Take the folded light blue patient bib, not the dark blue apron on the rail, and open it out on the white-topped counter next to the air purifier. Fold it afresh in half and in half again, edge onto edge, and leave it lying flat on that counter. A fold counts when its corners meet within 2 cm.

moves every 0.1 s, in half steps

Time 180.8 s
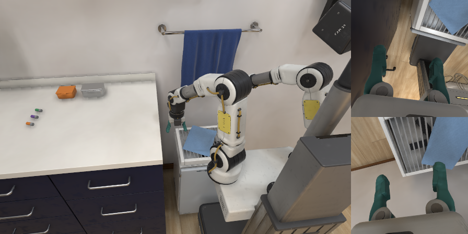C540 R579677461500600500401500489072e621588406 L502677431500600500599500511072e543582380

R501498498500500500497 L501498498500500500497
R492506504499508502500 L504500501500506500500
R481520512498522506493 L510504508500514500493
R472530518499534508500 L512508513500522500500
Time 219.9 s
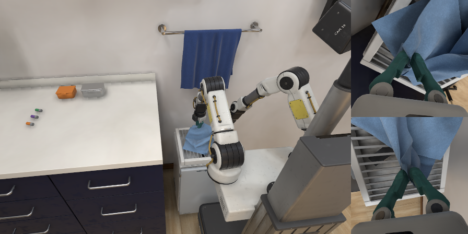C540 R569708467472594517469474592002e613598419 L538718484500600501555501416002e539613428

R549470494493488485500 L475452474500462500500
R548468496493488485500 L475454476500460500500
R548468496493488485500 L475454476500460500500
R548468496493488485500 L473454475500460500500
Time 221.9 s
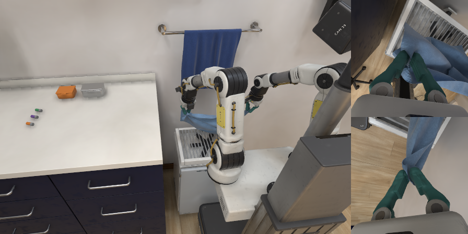C540 R602672467495598517430485570002e630583395 L515673462495598518593498537002e544584390

R513456505512486502500 L485454482511462500500
R511456504512488502500 L486454480511462498500
R512456502512488502500 L486454480511464498500
R512458502512488502500 L488456481511466500500
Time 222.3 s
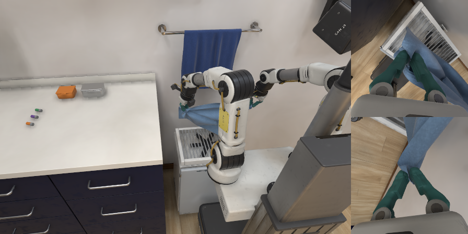C540 R604663468491597524424478562002e635582389 L513664459491597524580492560002e545582381

R508474501 L491472488506476500500
R504488501502496501500 L496488494
R502498501
R502500501500500500500
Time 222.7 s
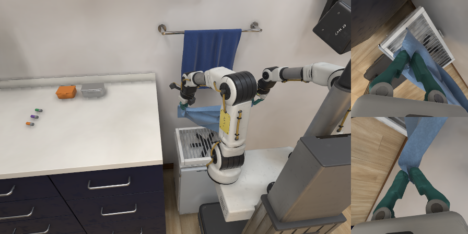C540 R605661468490596526423476559002e636581387 L512661458489596525575491565002e546582377

hold
hold
hold
hold
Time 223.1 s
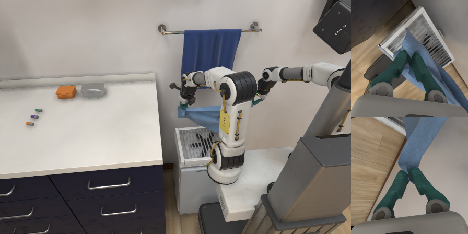C540 R605661469490596526423476559002e636581387 L512661458489596525575491565002e546582377

hold
hold
hold
hold
hold
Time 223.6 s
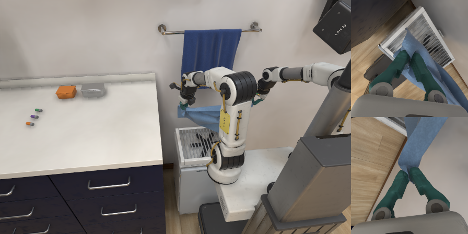C540 R605661469490596526423476559002e636581387 L512661458489596525575491565002e546582377

hold
hold
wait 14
R514522515497500497500 L510536525492500497500
R524544534491500495500 L520572552487500495500
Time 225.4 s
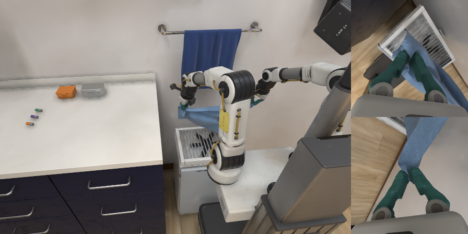C540 R606663470491597525422478559002e635582389 L513665460490597522575492566002e545582380

R531560549487502493500 L526596569484500492500
R532560552487502493500 L526598569484500492500
R532560546489502494500 L526596563484500492500
R532560535489500494500 L525596554486500493500
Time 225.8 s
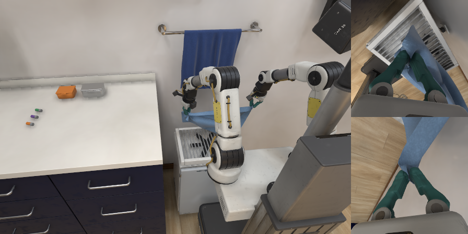C540 R612676480495599516422486561002e629585403 L518685474496599510574496567002e543590404

R528564510489500494500 L524596523487498493500
R522568485487500495500 L519594488491498497500
R518568462487502495500 L514588460494498498500
R517568453487502495500 L512586449494498498500
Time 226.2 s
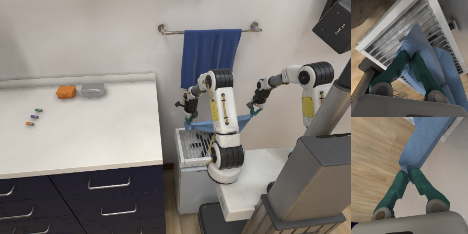C540 R615689477498600507422494562002e626589411 L522704472499600503573498569002e541598415

R516568450487500495500 L509584446494496498500
R514568450488500498500 L510582444494498500500
R515566446 L508580437496498501500
R514562443 L507576432
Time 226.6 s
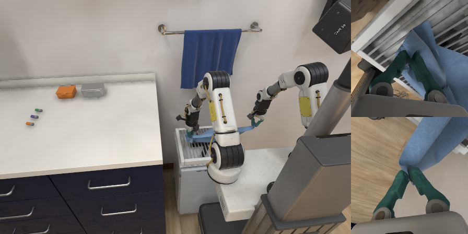C540 R618703467499600500422499562002e625592415 L524720461500600500571500570002e540602420

R514560443 L505572432
R512554449 L503564437
R510540459 L501552449
R508524471 L501538462500502500510
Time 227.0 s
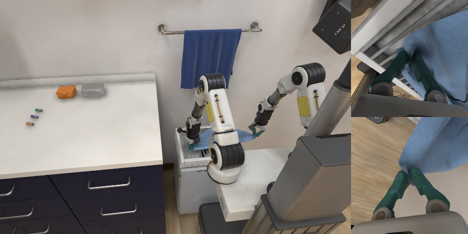C540 R619713458499600501422499562002e624593418 L526732450500600500571500570002e537607423

R505510485 L494518476
L490506481499500502521
L486504485499500502500
L486504485499500502532
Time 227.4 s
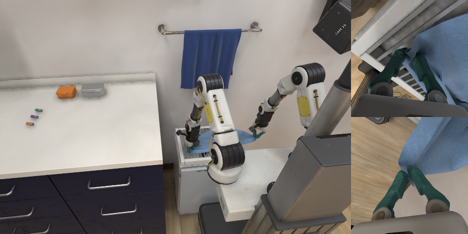C540 R620714457499600501422499562002e624593418 L524733447500600500571500570024e535607423

L490500488
L493496491500502500497
L498470495
L504444501498500499495
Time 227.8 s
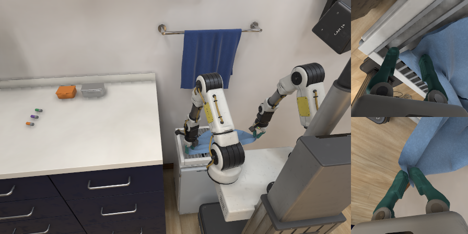C540 R620714457500600500422499562002e624594418 L523729446500600501571499570034e534605421

L506450502
hold
hold
hold
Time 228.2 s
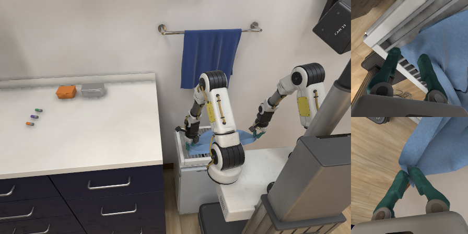C540 R620714457500600500422499562002e624594418 L523725446500600500571500570029e536601417

hold
L503498499
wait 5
R501500498
hold
hold
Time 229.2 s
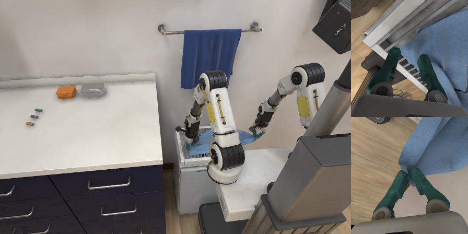C540 R620714457500600500422499562002e624594418 L523725446500600500571500570029e536601417

hold
hold
hold
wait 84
R520502497 L522496499
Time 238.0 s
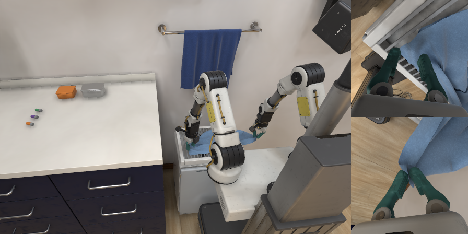C540 R620714457500600500422499562002e624594418 L523725446500600500571500570029e536601417

R544504495 L542494500502496501500
R558504493 L555494501
R557504495 L557494501500496500500
R557504495 L554494503500496500500
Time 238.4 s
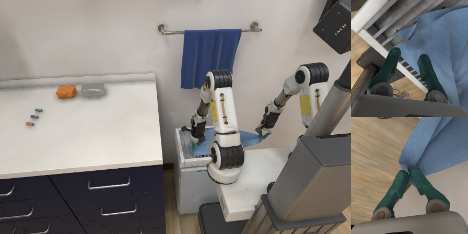C540 R629715456499600501422499562002e629593419 L533724447500600500570500572029e542600418

R558506493 L554494503500494500500
R558506493 L554494503500494500500
R553504494 L551494501
R534502495 L532496499500498500500
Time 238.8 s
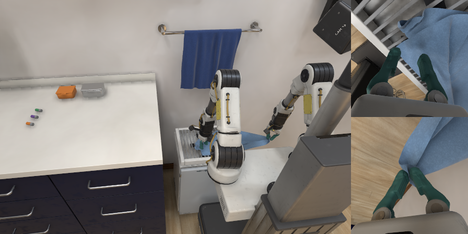C540 R641716455499600500422499562002e635594421 L543723448500600500567500574029e550599417

hold
hold
hold
L500498500
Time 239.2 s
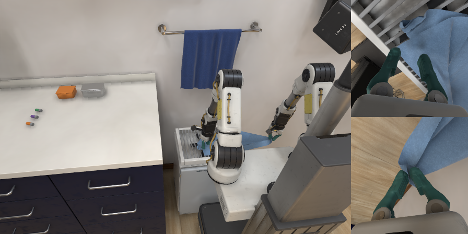C540 R642716455500600500422499562002e636594421 L545723447500600500566500575029e551599417

hold
L499498502
hold
hold
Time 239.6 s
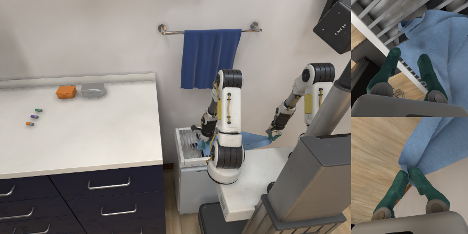C540 R642716455500600500422499562002e636594421 L545723448500600500567500575029e551599417

hold
L512520491500494500503
L520540486500490500500
L523548483500490500500
L520540486500492500500
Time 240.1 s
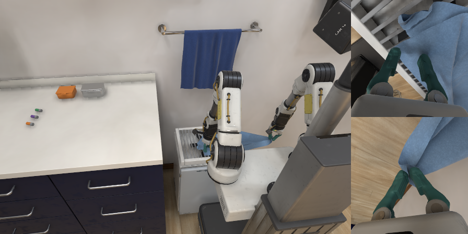C540 R642716455500600500422499562002e636594421 L548729446500600500563500578029e552603421

L512528491
R501498498 L506518496
L501508498
hold
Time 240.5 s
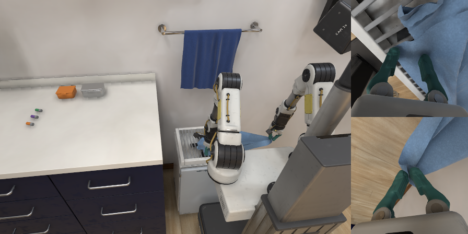C540 R642716455500600501422499562002e636594421 L550733445500600500561500579032e553606424

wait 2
L499506497500500500490
L499504497500500500490
L497504497500500500490
L498506495
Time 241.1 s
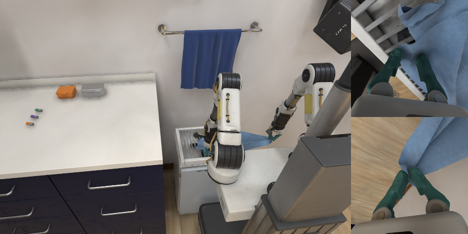C540 R642716455500600500422499562002e636594421 L550733445500600500561500579022e553606424

L499506497500500500490
L499506497500500500490
L499506497500500500490
L499504497500500500494
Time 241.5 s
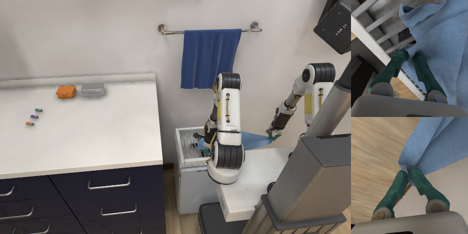C540 R642716455500600500422499562002e636594421 L549733445499600500561500579008e553606424

L499504497500500500494
hold
hold
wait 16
R489484502 L490474503
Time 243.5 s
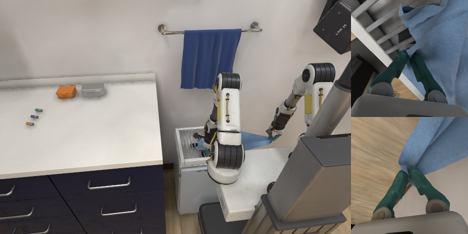C540 R642716455500600500422499562002e636594421 L549733444499600500561500579002e553606424

R475468504 L479444505
R464456504 L470422506
R460452505 L461418507
R452446508498500499500 L450414510
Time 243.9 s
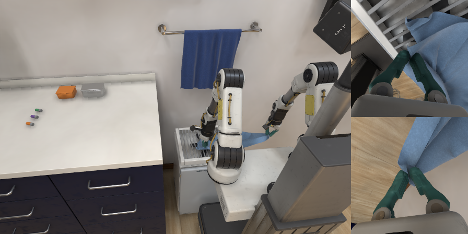C540 R635708456500600501422499562002e632590415 L543718446500600500561500579002e551597415

R445438510 L436410511
R440432513 L430406511498502499500
R441430511 L428404510
R441430511 L430402511
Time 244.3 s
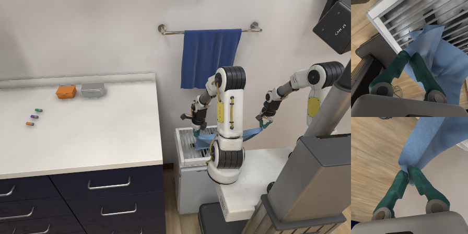C540 R623694459500600500422500562002e630586405 L529700448500600500562500579002e547588402

R445430510502500501500 L435404511502502501500
R452430510508500503500 L442408509507502505500
R461432509513500505500 L453416507513500507500
R468434507517500506500 L462420505516500508500
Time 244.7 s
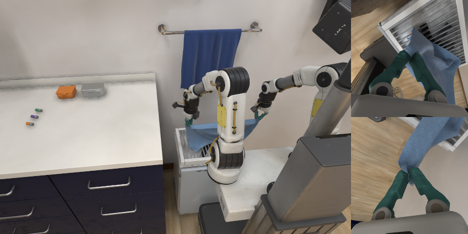C540 R614680461498600507422494562002e632583397 L519682450498600506562497578002e545584390

R470432506518500509500 L466422505517500511500
R473430505518500509500 L468420506517500511500
R477436505517500506500 L471426504516500508500
R484460503511500504500 L480452501511500506500
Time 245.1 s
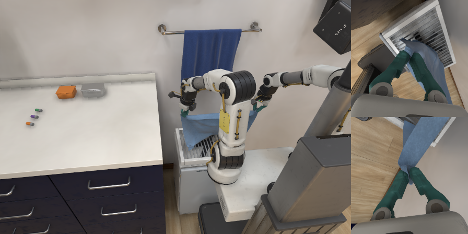C540 R608667462493598519423483561002e636581387 L512667451492598518563491577002e545582379

R494484500
hold
hold
hold
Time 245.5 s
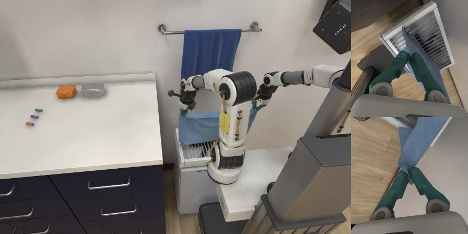C540 R608666462493598519423482561002e637581386 L512666452491598519563491577002e546582377

hold
hold
hold
hold
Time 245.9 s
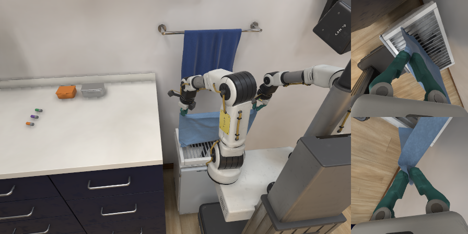C540 R608666462493598519423482561002e637581386 L512666452491598519563491577002e546582377

hold
hold
hold
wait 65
R503496499 L501496498
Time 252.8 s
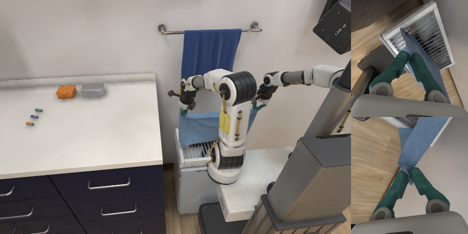C540 R608666462493598519423482561002e637581386 L512666452491598519563491577002e546582377

R503490499e500492500 L501490498e500492500
R501480498e500482500 L500480500e500482500
R501468498e500468500 L498468499e499468502
R501460498e500460500 L501458498e500460500
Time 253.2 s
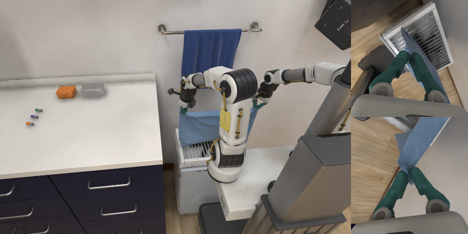C540 R608663462493598519423482561002e637578386 L512663452491598519563491577002e545578377

R503450499e501454498 L501448498e501454498
R503442499e504454495 L501440498e500454494
R503444499e503454497 L501444498e499454496
R501452498e500456500 L501452498e500456500
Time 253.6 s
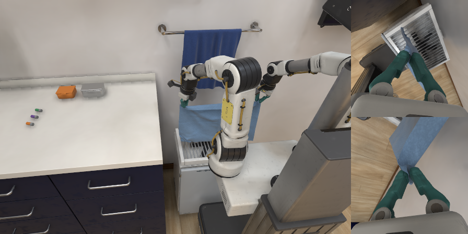C540 R608652462493598519423482561002e637569385 L512652452491598519563491577002e546569376

R501456498e498456499 L499456497e499456502
R501454498e500456500 L499456497e500456500
R503456499e500456500 L501456498e500456500
R501456498e500456500 L501456498e500456500
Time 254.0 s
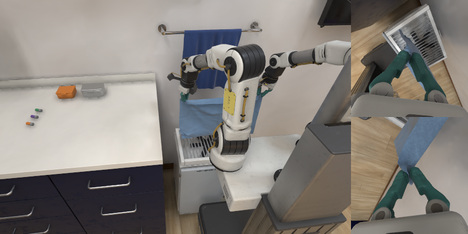C540 R608643462493598519423482561002e637560385 L512643452491598519563491577002e546560376

R503456499e500456500 L501456498e499456502
R501452498e500454500 L501454498e500454500
R503454499e500454500 L501454498e500454500
R503452499e500454500 L501452498e500454500
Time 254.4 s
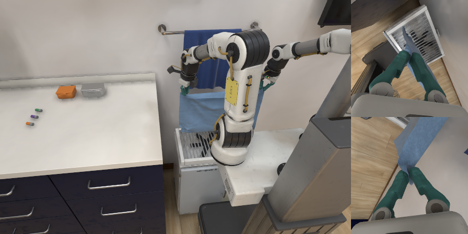C540 R608634462493598519423482561002e637551385 L512634452491598519563491577002e545551376

R503454499e500454500 L501452498e500454500
R501456498e500454500 L501454498e502454501
R501454498e500454500 L501454498e502454501
R501454498e500456500 L499454497e499456502
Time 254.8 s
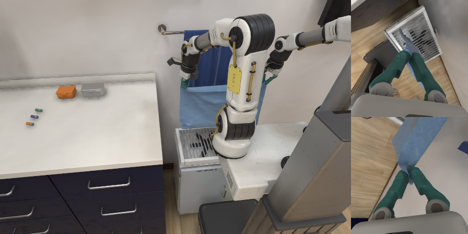C540 R608625462493598519423482561002e637542385 L512625452491598519563491577002e546542376

R503454499e501456498 L501454498e500456500
R503454499e500456500 L501454498e500456500
R501456498e500456500 L501458498e499456502
R501464498e499456504 L501462498e499456504
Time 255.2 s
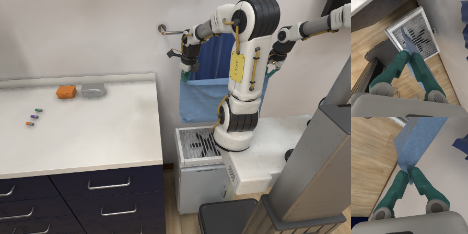C540 R608616463493598519423482561002e637533385 L512616452491598519563491577002e546533376

R501474498e499462504 L499472497e500462506
R503486499e499478502 L501484498e501478504
L501494498
hold
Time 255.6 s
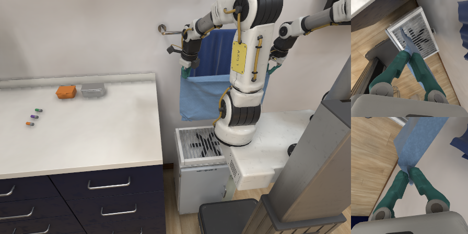C540 R608613463493598519423482561002e637528386 L512613452491598518563491577002e546528377

R501496496
hold
hold
hold
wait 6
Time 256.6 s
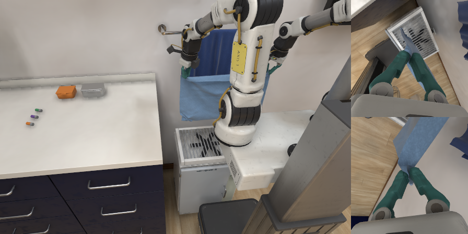C540 R608613462493598519423482561002e637528386 L512613452491598519563491577002e546528377

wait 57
R485456505513500507500 L483456505513500507500
R467412514525498513500 L467412514522498514500
R460386516530498517500 L459386515529498519500
R459386515530500517500 L457386514529498521500
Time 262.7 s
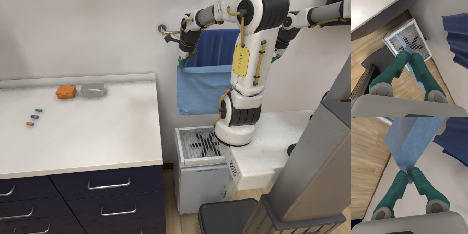C540 R602599465485594532424469557002e641528379 L507599454483594531563486576002e546528369

R455388518530500517500 L455388518529500521500
R451392518529498519500 L451392518529500521500
R437404516529498521500 L435404515528498523500
R418422509525498524500 L416422508525496526500
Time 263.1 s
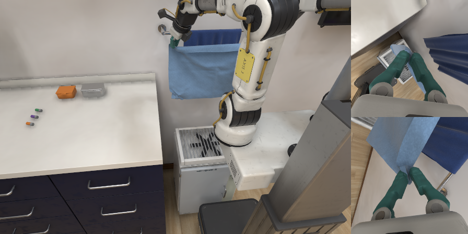C540 R592578468474583549429449548002e644528374 L496578457471583548565481573002e547528363

R399448502517496525500 L397450501516494527500
R386474497509492529500 L384474497508494526500
R379492495504492529500 L379492495503492527500
R381500493503492527500 L380500491503492527500
